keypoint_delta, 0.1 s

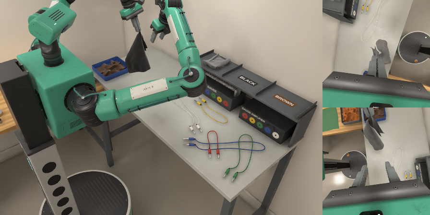R -21 606 1254, -31 88 35, 76 1 65, 47. L -123 614 1380, 28 96 -4, -71 18 -68, 2. Base. Camera 1891, 0 64 77, 100 0 0

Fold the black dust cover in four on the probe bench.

R515518486487488510485490511 L503501497499501507489504504 B500500500
